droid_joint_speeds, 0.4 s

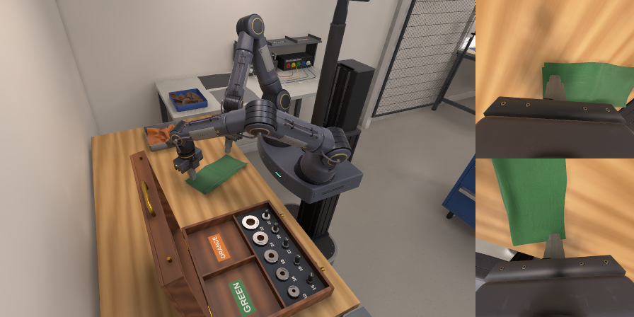R joints -17 20 -3 135 -40 27 23, 330 -142 47, 13 6 -99, 44 -90 0, 0. L joints -15 65 20 66 -32 69 -21, 527 -44 31, -12 -6 -99, -90 -42 14, 0. Torso joints 485. Base. Camera 723 814 772, -34 -73 -60, -91 41 2

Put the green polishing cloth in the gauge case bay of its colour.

[0.48, -0.32, 0.13, -0.26, 0.41, 0.45, -1.00, 0.85, -0.07, -0.19, -0.01, 0.28, -0.01, -0.09, 0.16, 0.78, 0.000, 0.000, 0.000, 0.000]
